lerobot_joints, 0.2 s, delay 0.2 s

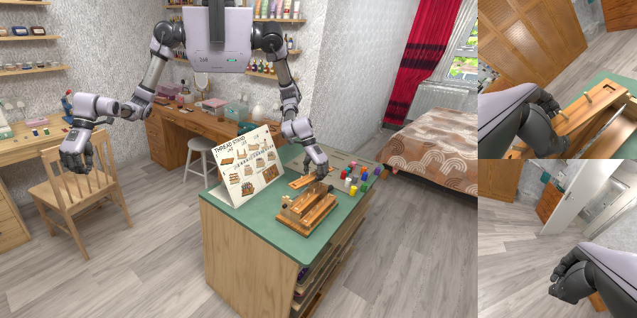R joints 11 25 104 18 -78 14, 529 -409 1057, 0 0 -100, 99 -14 0, 3, tips 15 37 125, 21 56 125, 5 55 125, -12 57 122, -30 57 109. L joints -30 23 113 -11 -58 59, 311 424 920, 1 -1 -100, -78 -62 0, 37, tips 15 -21 124, 23 -72 125, 5 -73 125, -13 -72 121, -32 -68 109. Torso joints 783. Base. Camera 1219 130 1510, -87 -3 -49, -4 100 2
{"right_j1.pos": 10.8, "right_j2.pos": 25.0, "right_j3.pos": 104.3, "right_j4.pos": 18.2, "right_j5.pos": -77.8, "right_j6.pos": 13.6, "right_grip.pos": 4, "right_thumb_x.pos": 14.9, "right_thumb_y.pos": 37.4, "right_thumb_z.pos": 124.9, "right_index_x.pos": 21.2, "right_index_y.pos": 56.2, "right_index_z.pos": 125.4, "right_middle_x.pos": 5.0, "right_middle_y.pos": 55.4, "right_middle_z.pos": 124.7, "right_ring_x.pos": -11.6, "right_ring_y.pos": 56.6, "right_ring_z.pos": 121.7, "right_little_x.pos": -30.2, "right_little_y.pos": 57.3, "right_little_z.pos": 109.3, "left_j1.pos": -30.3, "left_j2.pos": 23.0, "left_j3.pos": 113.4, "left_j4.pos": -10.7, "left_j5.pos": -58.1, "left_j6.pos": 58.7, "left_grip.pos": 38, "left_thumb_x.pos": 14.9, "left_thumb_y.pos": -20.6, "left_thumb_z.pos": 124.1, "left_index_x.pos": 22.8, "left_index_y.pos": -72.3, "left_index_z.pos": 125.5, "left_middle_x.pos": 5.0, "left_middle_y.pos": -72.6, "left_middle_z.pos": 125.2, "left_ring_x.pos": -13.0, "left_ring_y.pos": -72.4, "left_ring_z.pos": 121.4, "left_little_x.pos": -32.4, "left_little_y.pos": -67.5, "left_little_z.pos": 109.3, "t1.pos": 783.4, "forward.pos": 0.0, "left.pos": 0.0, "turn_left.pos": 0.0}

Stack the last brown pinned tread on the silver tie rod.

{"right_j1.pos": 10.8, "right_j2.pos": 25.0, "right_j3.pos": 104.3, "right_j4.pos": 18.3, "right_j5.pos": -77.8, "right_j6.pos": 13.6, "right_grip.pos": 4, "right_thumb_x.pos": 14.3, "right_thumb_y.pos": 38.0, "right_thumb_z.pos": 124.1, "right_index_x.pos": 21.1, "right_index_y.pos": 56.2, "right_index_z.pos": 125.4, "right_middle_x.pos": 5.0, "right_middle_y.pos": 56.0, "right_middle_z.pos": 125.3, "right_ring_x.pos": -11.8, "right_ring_y.pos": 56.5, "right_ring_z.pos": 121.8, "right_little_x.pos": -30.4, "right_little_y.pos": 57.2, "right_little_z.pos": 109.3, "left_j1.pos": -25.5, "left_j2.pos": 9.6, "left_j3.pos": 110.6, "left_j4.pos": -22.7, "left_j5.pos": -62.8, "left_j6.pos": 60.2, "left_grip.pos": 23, "left_thumb_x.pos": 16.1, "left_thumb_y.pos": -40.9, "left_thumb_z.pos": 119.2, "left_index_x.pos": 21.8, "left_index_y.pos": -60.7, "left_index_z.pos": 122.2, "left_middle_x.pos": 5.0, "left_middle_y.pos": -66.0, "left_middle_z.pos": 123.1, "left_ring_x.pos": -13.0, "left_ring_y.pos": -69.4, "left_ring_z.pos": 120.8, "left_little_x.pos": -32.7, "left_little_y.pos": -67.3, "left_little_z.pos": 109.3, "t1.pos": 783.5, "forward.pos": 0.0, "left.pos": 0.0, "turn_left.pos": 0.0}
